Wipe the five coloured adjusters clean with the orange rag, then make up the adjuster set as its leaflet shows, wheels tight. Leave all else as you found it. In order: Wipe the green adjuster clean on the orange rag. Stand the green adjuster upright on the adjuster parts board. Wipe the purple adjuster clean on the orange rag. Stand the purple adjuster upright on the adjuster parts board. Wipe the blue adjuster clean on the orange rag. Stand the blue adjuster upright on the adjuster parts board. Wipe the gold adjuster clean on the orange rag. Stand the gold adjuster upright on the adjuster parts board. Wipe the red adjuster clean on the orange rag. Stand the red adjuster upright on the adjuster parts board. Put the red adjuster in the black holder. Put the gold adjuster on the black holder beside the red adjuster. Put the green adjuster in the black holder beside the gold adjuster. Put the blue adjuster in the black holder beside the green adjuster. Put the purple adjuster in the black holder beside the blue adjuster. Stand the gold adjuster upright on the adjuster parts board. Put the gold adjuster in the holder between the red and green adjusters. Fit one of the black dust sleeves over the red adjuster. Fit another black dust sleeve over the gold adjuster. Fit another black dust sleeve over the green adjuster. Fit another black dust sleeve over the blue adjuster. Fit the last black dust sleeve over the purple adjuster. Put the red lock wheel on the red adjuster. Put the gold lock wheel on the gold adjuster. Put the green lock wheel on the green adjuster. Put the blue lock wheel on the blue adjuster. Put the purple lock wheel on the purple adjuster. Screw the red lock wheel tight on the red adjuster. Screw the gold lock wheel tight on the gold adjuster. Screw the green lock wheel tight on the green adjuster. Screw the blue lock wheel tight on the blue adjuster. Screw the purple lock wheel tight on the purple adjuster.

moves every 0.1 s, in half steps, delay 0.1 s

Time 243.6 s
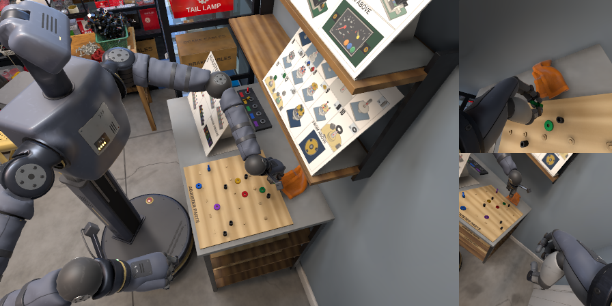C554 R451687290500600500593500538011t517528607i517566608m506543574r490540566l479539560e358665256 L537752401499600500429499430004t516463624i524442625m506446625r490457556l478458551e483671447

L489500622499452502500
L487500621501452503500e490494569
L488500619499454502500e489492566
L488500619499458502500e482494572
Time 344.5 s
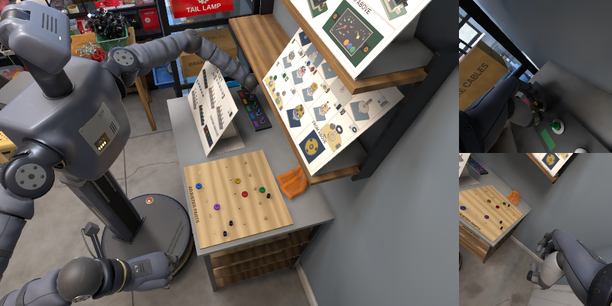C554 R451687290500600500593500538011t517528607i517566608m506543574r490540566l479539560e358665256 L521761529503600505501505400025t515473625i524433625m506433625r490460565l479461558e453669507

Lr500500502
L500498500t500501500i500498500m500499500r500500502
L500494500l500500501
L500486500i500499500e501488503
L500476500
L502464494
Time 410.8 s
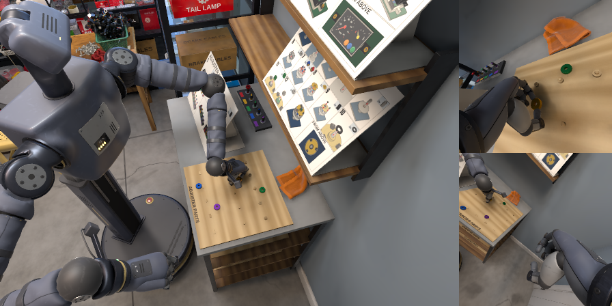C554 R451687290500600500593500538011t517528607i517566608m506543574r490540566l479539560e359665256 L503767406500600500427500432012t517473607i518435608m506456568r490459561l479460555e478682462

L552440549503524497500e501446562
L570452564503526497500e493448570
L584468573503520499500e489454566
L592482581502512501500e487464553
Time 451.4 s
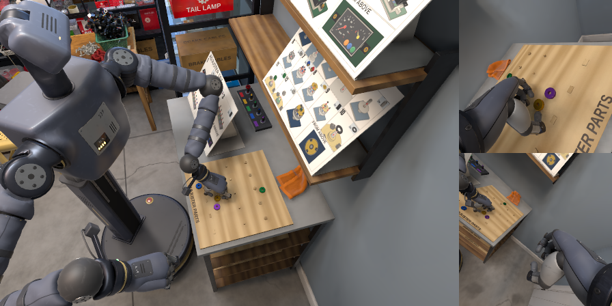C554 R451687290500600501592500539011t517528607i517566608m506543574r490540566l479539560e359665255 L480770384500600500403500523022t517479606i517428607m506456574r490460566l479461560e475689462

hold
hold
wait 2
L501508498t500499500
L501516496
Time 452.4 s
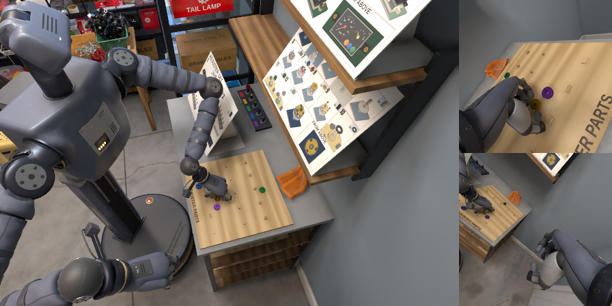C554 R451687290500600501592500538011t517528607i517566608m506543574r490540566l479539560e359665255 L481774383500600500403500523021t517478606i517428607m506456574r490460566l479461560e475690460

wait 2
Lt500496500i500504501
hold
Lt500496500i500505500
Li500505500
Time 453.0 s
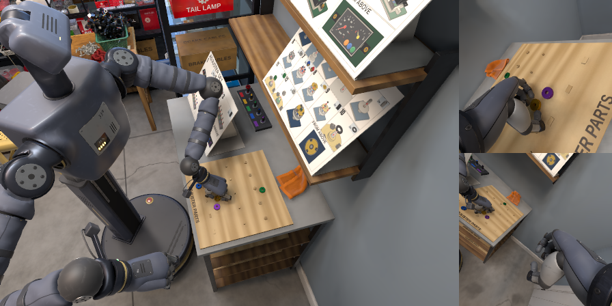C554 R451687290500600501592500538011t517528607i517566608m506543574r490540566l479539560e359665255 L481774383500600500403500523016t517475606i517431608m506456574r490460566l479461560e475690460

Lt500498500i500505500
Li500505500
Lt500501500i500501500
Lt500498499i500502499m500500498r500500497l500500498
L500498500t500497498i500503498m500500497l501500497
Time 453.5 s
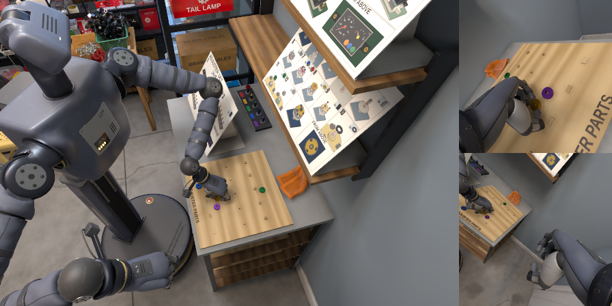C554 R451687290500600501592500539011t517528607i517566608m506543574r490540566l479539560e359665255 L481774383500600500403500523013t517474606i517435607m506456574r490460566l479461559e475690460

L500490500t501495498i501505498m500500497r500500497
L505474504m500500497r500500497l501499497
L512458509i501505499m500500497r500500497
L523444517498506499500m500500497r500500497l500500498
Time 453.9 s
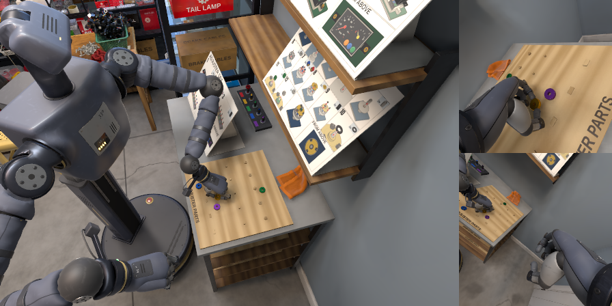C554 R451687290500600501592500539011t517528607i517566608m506543574r490540566l479539560e359665255 L482769384500600500403500523012t518472606i518435607m506456569r490460561l479460555e475687462

L539440527496514499500m500500497r500500497l500500498e508442552
L563452538494522498500t499498499m500500497l500500498e504434565
L581468545494524500500t499499500i500503499m500500497r500499498l500499498
L594486552497518503500t499500500m500499499r499498500l500499499
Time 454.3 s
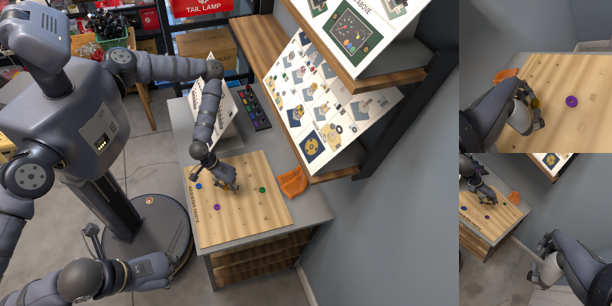C554 R451687290500600501592500539011t517528607i517566608m506543574r490540566l479539560e359665255 L494759391501600496407502536011t518472606i518435608m506456566r490460558l479460553e476675475

L601496555498512506500m500500501l500500501
L604502553500506506500t500499499i501504498e498460523
L605504551502504507500t500498499e508458503
L603504551503500510500t500497499l500499500
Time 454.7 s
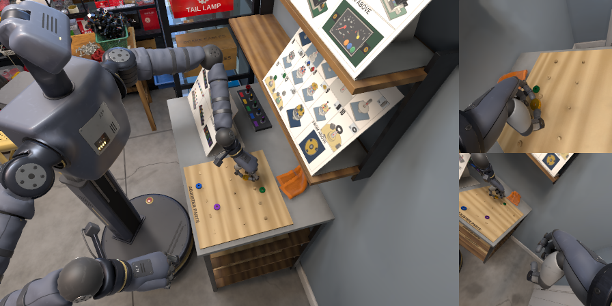C554 R451687290500600500592500538011t517528607i517566608m506543574r490540566l479539560e359665255 L515759403496600497409498542012t518473607i518435608m506456566r490458559l478460554e475666480

L603504551505494510500i501505498m500499499r500500499l500499499
L602502553505488508500t500496498m500499498r500499498l500499498
L599504556506482507500
L590504563507470505500m500500498r500499498
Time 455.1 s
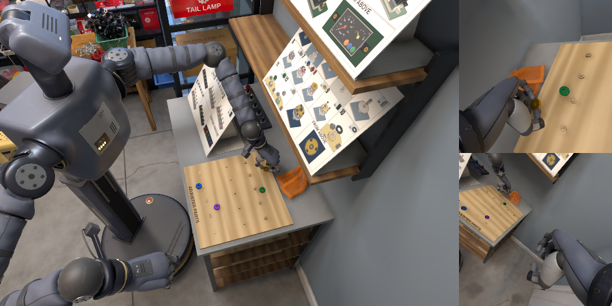C554 R451687290500600500592500538011t517528607i517566608m506543574r490540566l479539560e359665255 L537760414489599499407490534012t518472606i518435608m506455565r490457558l478459552e479662474

L578504572508462503500m500500498l500500499e509502476
L552504585506454502500
L525500599506446500500
L494500615506442500500e475504555
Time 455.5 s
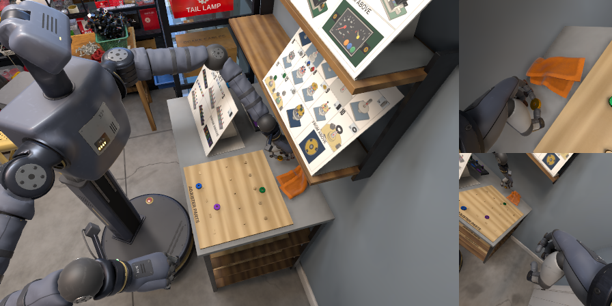C554 R451687290500600501592500539011t517528607i517566608m506543574r490540566l479539560e359665255 L549760432487599500401487501012t518472606i518435608m506455563r490457556l478459551e479663474

L473498624507442498500e468504569
L460496630505442498500e462494573
L458492630505444498500e459490570
L460488630503444499500e459486564
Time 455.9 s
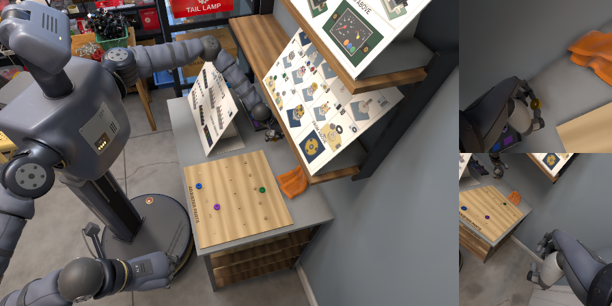C554 R451687290500600500592500539011t517528607i517566608m506543574r490540566l479539560e359665255 L542759459489599498409489460012t518472606i518435608m506455563r490457556l478459551e471662489

L462488631503446499500e460488558
L464488632503448497500e454488555
L462490631503450497500e456494550
L462490631504454495500e458492544
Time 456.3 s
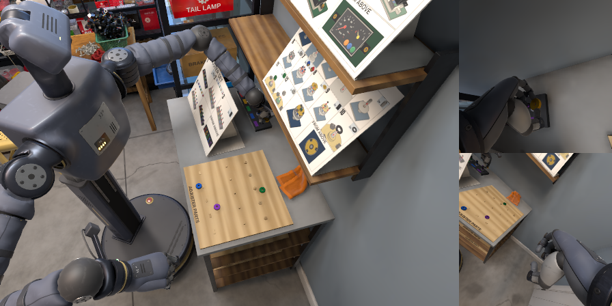C554 R451687290500600501592500538011t517528607i517566608m506543574r490540566l479539560e359665255 L534757487492600496431492428012t518472606i518435608m506455563r490457556l478459551e462660501

L461492628506456496500
L460494626506456496500
L459498621504458495500
L462504609504464495500
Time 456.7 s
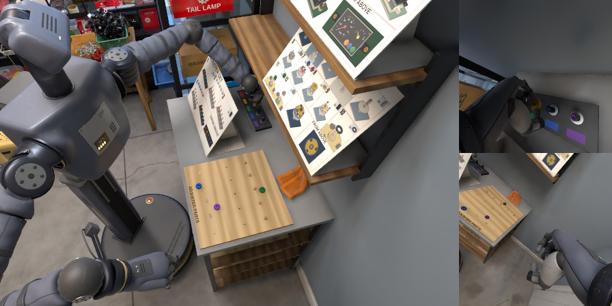C554 R451687290500600501592500539011t517528607i517566608m506543574r490540566l479539560e359665255 L526756514497600497458496410012t518472606i518435608m506455563r490457556l478459551e453659509

L467510594506468496500
L477514568505478498500
L484514543503486499500
L492512523
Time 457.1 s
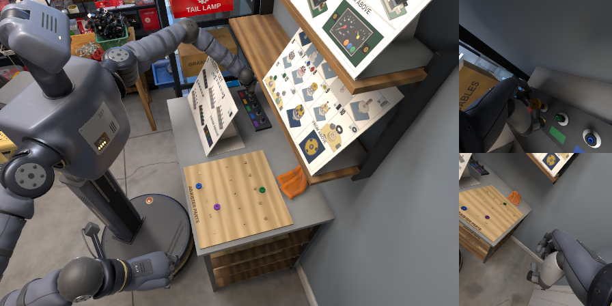C554 R451687290500600500592500538011t517528607i517566608m506543574r490540566l479539560e359665255 L520758530500600500474500403012t518472606i518435608m506455563r490457556l478459551e450660511

hold
L499502502
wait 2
L501500498
hold
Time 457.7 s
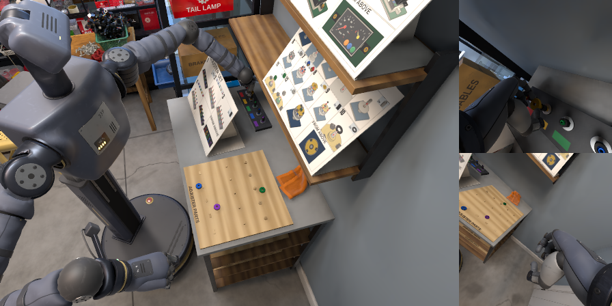C554 R451687290500600500592500538011t517528607i517566608m506543574r490540566l479539560e359665255 L520759531500600500475500403012t518472606i518435608m506455563r490457556l478459551e450661511

hold
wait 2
L501502496
L502506494
L502508494
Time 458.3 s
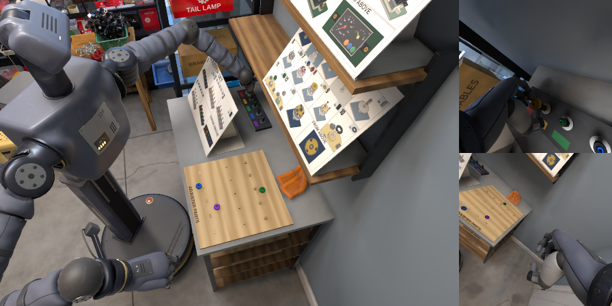C554 R451687290500600500592500539011t517528607i517566608m506543574r490540566l479539560e359665255 L520760530500600500475500403012t518472606i518435608m506455563r490457556l478459551e451661510

L501508496
L501508498t499497499r500500499
L501506498
hold
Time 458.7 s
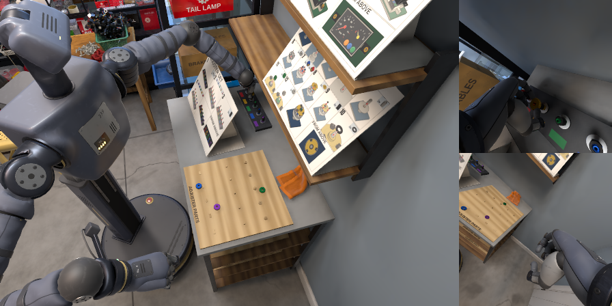C554 R451687290500600501592500539011t517528607i517566608m506543574r490540566l479539560e359665255 L521761530500600500474500403012t518472606i518435607m506455563r490457556l478459551e452662510

L500504500
hold
hold
Lt500498499
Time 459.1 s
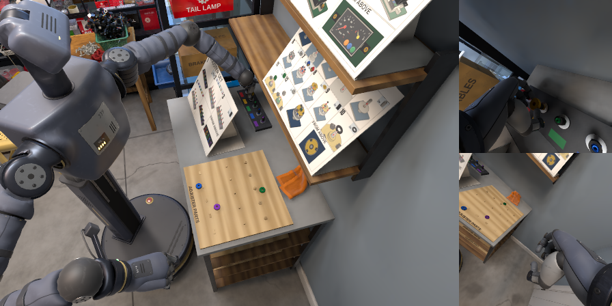C554 R451687290500600501592500539011t517528607i517566608m506543574r490540566l479539560e359665255 L521761530500600500475500403012t517472606i518435607m506455563r490457556l478459551e452662509

Lt500499500i500502500
Lt500501500i500499500
Lt500502500i500498500
Lt500504501i500497500
Lt500505501i500496500
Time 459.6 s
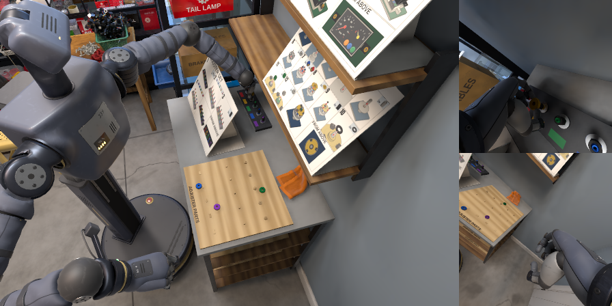C554 R451687290500600501592500538011t517528607i517566608m506543574r490540566l479539560e359665255 L521762530500600500474500403014t517473606i518433608m506455563r490457556l478459551e452662509

Lt499504500i499496500m500500502r500501501l500501501
Lm500501506r500501502l501502503
Lt500500499r500502506l501502505
Lm500500506r500501504
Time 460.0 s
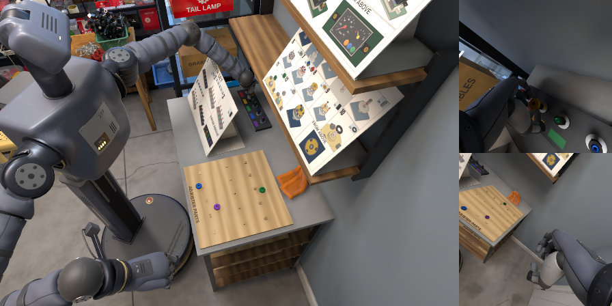C554 R451687290500600500592500538011t517528607i517566608m506543574r490540566l479539560e359665255 L521762530500600500474500403020t516478607i517429608m506456567r490458558l478460553e452662509

Lm500500506r500502504
Lr500502503l501500502
Lr500501503
Lm500500501l500500502
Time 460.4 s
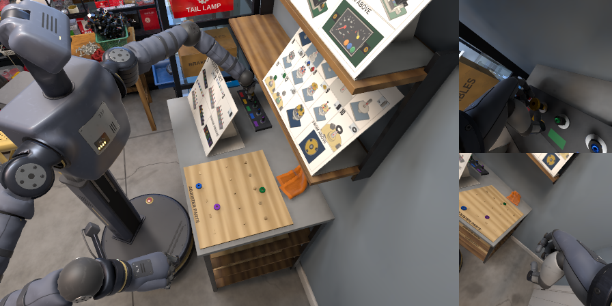C554 R451687290500600500592500539011t517528607i517566608m506543574r490540566l479539560e359665255 L521762530500600500475500403020t517477606i517429608m506456574r490461563l479461557e452662509

Lr500500502l500500502
Lr500499502
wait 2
L498496499t500501500i500499500
L498492499
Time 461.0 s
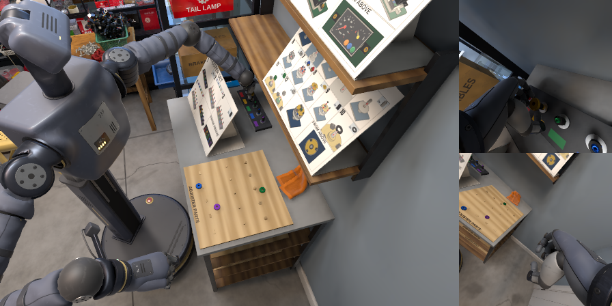C554 R451687290500600501592500539011t517528607i517566608m506543574r490540566l479539560e359665255 L521761530500600500474500403020t517478606i517428608m506456574r490460566l479461559e452662510

L501480498
L503470499
L513462500503504499500
L522460498503510497500e496482505
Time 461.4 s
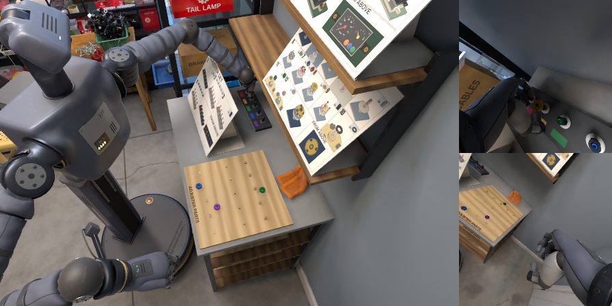C554 R451687290500600500592500538011t517528607i517566608m506543574r490540566l479539560e359665255 L522756530500600501474501404021t517478606i517428608m506456574r490460566l479461559e450660511

L534466476504516495500
L540476451504520495500
L536492409503518497500
L528502378501514498500
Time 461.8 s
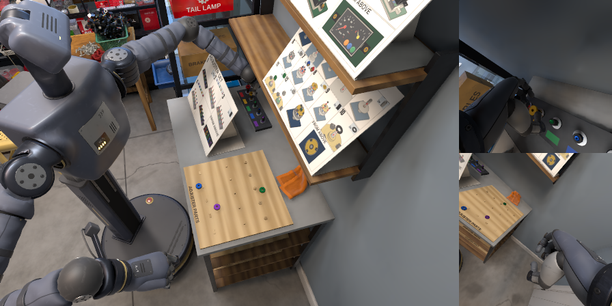C554 R451687290500600500592500538011t517528607i517566608m506543574r490540566l479539560e359665255 L529750519504600503462504408021t517478606i517428608m506456574r490460566l479461559e452658510

L526508360500514500500e549504459
L527508358499514502500e555502450
L530508360497512503500
L531508364497510503500
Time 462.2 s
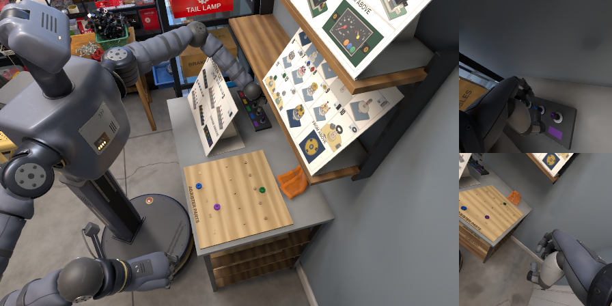C554 R451687290500600500592500538011t517528607i517566608m506543574r490540566l479539560e359665255 L535752489503600502453503412021t517478606i517428608m506456574r490460566l479461559e463659499

L533504369499510502500
L533504371499510502500e554510422
L530502373499510504500e549508418
L525498375499510502500e542510420
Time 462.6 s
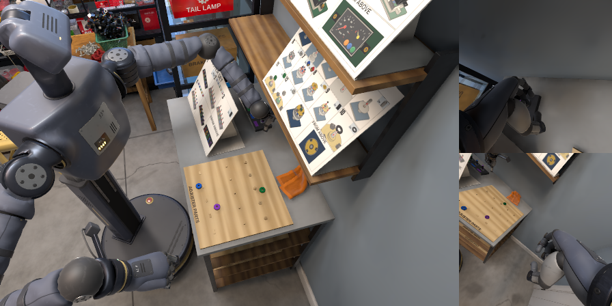C554 R451687290500600500592500539011t517528607i517566608m506543574r490540566l479539560e359665255 L542753462501600501447501415021t517478606i517428608m506456574r490460566l479461559e475662483

L512500376499512502500e534510425
L496502377499512502500e525510432
L479502377497512501500e522508436
L466504379498512499500e519506437
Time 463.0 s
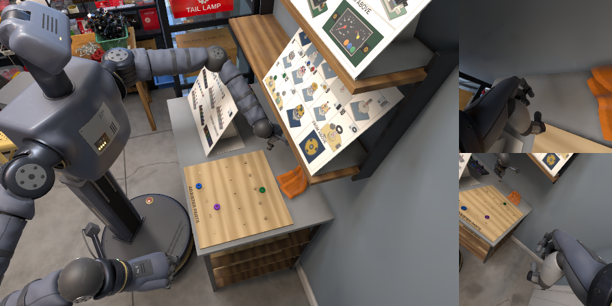C554 R451687290500600500592500538011t517528607i517566608m506543574r490540566l479539560e359665255 L541753435500600500440500420021t517478606i517428608m506456574r490460566l479461559e481664468

L461502381500514500500e515508437
L462504384500514500500e512512434
L464512391500512500500e509516431
L466524402500512500500e504522431
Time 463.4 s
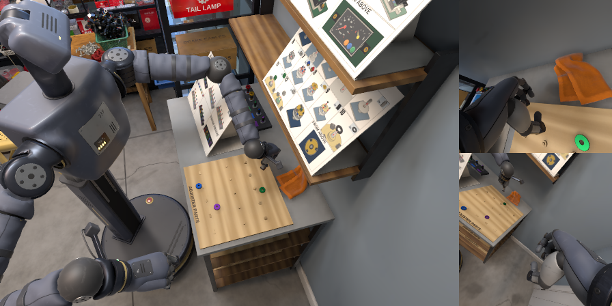C554 R451687290500600500592500538011t517528607i517566608m506543574r490540566l479539560e359665255 L533755410500600500432501426021t517478606i517428608m506456574r490460566l479461559e484666454

L470534419500510500500e500526436
L477540436500508500500
L482542455
L491534473498504499500
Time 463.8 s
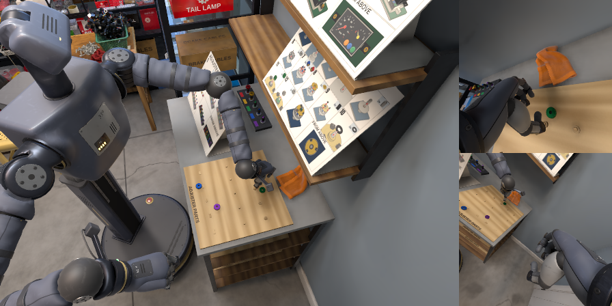C554 R451687290500600500592500538011t517528607i517566608m506543574r490540566l479539560e359665255 L528763396500600501428501431021t517478606i517428608m506456574r490460566l479461559e483673442

L496522488
L500510496
hold
hold
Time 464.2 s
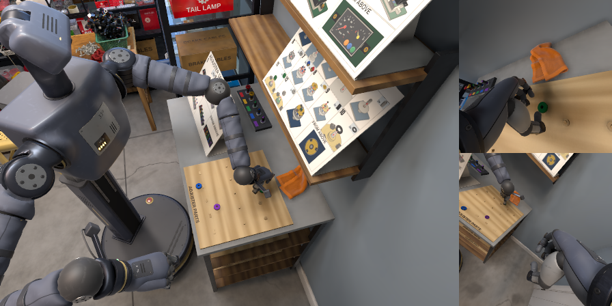C554 R451687290500600501592500539011t517528607i517566608m506543574r490540566l479539560e359665255 L528766394500600500427500431021t517478606i517428608m506456574r490460566l479461559e482675440

L499500502
hold
hold
L500500500
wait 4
L500508500
L500520500
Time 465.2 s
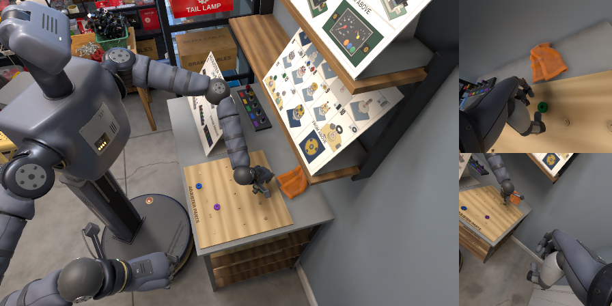C554 R451687290500600501592500538011t517528607i517566608m506543574r490540566l479539560e359665255 L528766394501600500427500431021t517478606i517428608m506456574r490460566l479461559e482675440

L500530500
L500536500
L500528500
L500516500
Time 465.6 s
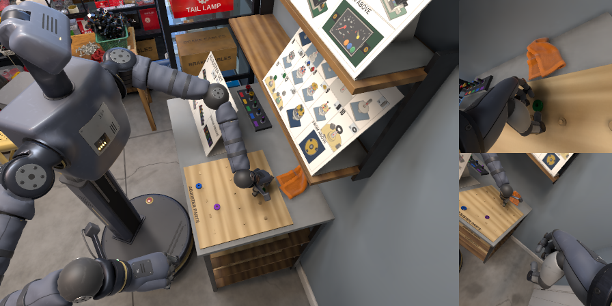C554 R451687290500600501592500538011t517528607i517566608m506543574r490540566l479539560e359665255 L528773394500600500427500431021t517478606i517428608m506456574r490460566l479461559e480680437

L500506500500500500500
hold
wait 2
Lt500495500i500505500
hold
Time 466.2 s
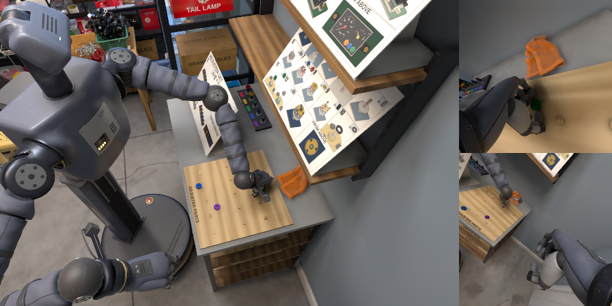C554 R451687290500600501592500539011t517528607i517566608m506543574r490540566l479539560e359665255 L528774394500600500427500431021t517478606i517428607m506456574r490460566l479461559e480680437

hold
Li500504500
Li500504501
Lt501498500i501504500
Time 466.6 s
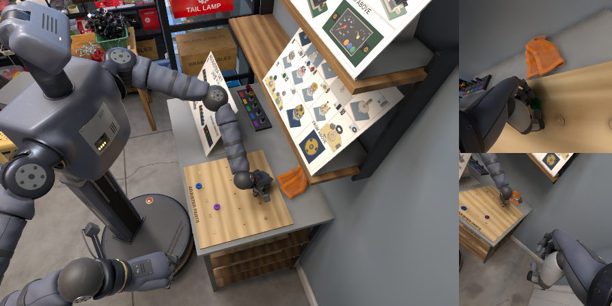C554 R451687290500600501592500539011t517528607i517566608m506543574r490540566l479539560e359665255 L528774394500600500427500431013t517473606i517434607m506456574r490460566l479461559e480680437

Lt500501500i500500501
Lt500499499i500501499m500500499r500500499
Lt500497498i500503498m500500497r500500497l501500497
hold
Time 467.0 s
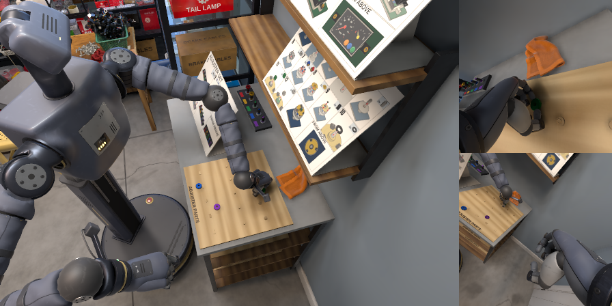C554 R451687290500600501592500538011t517528607i517566608m506543574r490540566l479539560e359665255 L528774394500600500427500431012t517473606i518435607m506456573r490460565l479461558e480680437

Lt501496499i501504499m500500497r500500497
L500498500i501505499m500500497r500500497l501499498
L500494500m500500497l501499498
L501482503t499497499m500500497r500500497l500500498e505486504
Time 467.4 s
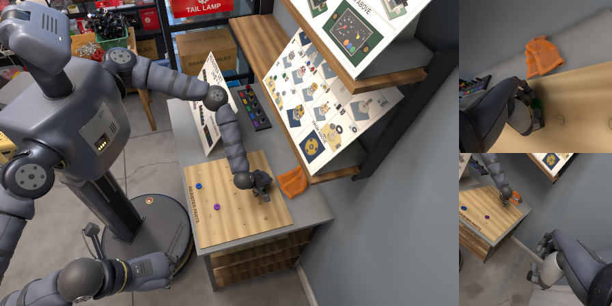C554 R451687290500600501592500538011t517528607i517566608m506543574r490540566l479539560e359665255 L528773394500600500427500431011t518472606i518435607m506456569r490460561l479460555e480680437

L504466508500498500500m500500497r500500497l500500498e510472512
L508450520500496500500e513462528
L511440538499494502500m500500497r500499498l500499498e513460545
L520440561499492502500e510458559
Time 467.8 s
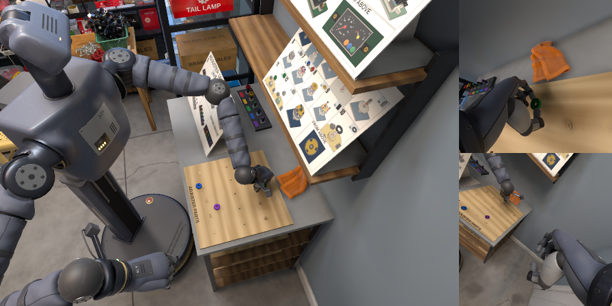C554 R451687290500600501592500539011t517528607i517566608m506543574r490540566l479539560e359665255 L529764398500600500429500430011t517471606i518435608m506456566r490460558l479460553e483673443

L529456583500490500500e505464566
L535474600500488500500m500499498r500499499l500499499e500476570
L538488612500486500500e493486572
L537496618499484502500e490490567
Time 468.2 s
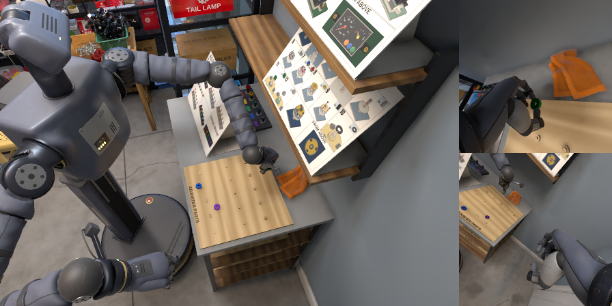C554 R451687290500600501592500539011t517528607i517566608m506543574r490540566l479539560e359665255 L536757418500600500435500424011t517471606i518435608m506455563r490459557l478459551e483667458

L538500621500484500500r499499499e488494562
L532502621500484500500e484496560
L520500618500484500500e482494560
L505500619500484500500e479490563
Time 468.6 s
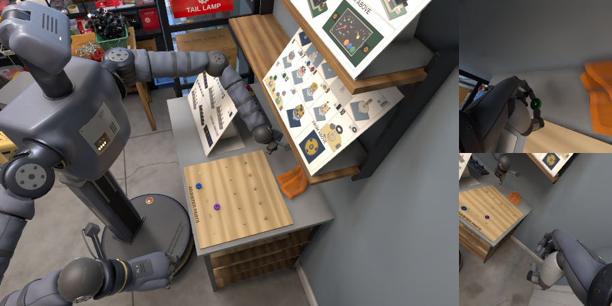C554 R451687290500600501592500538011t517528607i517566608m506543574r490540566l479539560e359665255 L543757444500600499445499416011t517471606i518435608m506455563r490458556l478459551e480666471

L489498622501484498500
L476498621501484498500
L468498622500484500500
L464498621500484500500e459488570
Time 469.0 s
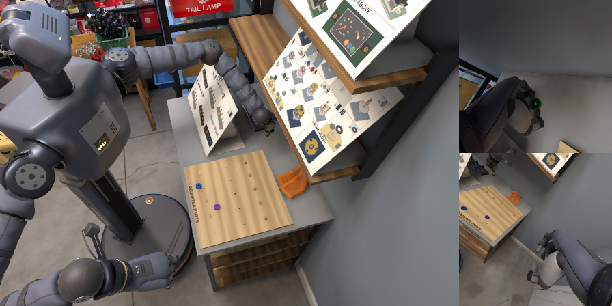C554 R451687290500600501592500539011t517528607i517566608m506543574r490540566l479539560e359665255 L539757470500600499455500411011t517471606i518435608m506455563r490458556l478459551e472664487

L464500621500484500500e454484566
L464500621500484500500e454486560
L464500621500484500500
L466502615500486500500
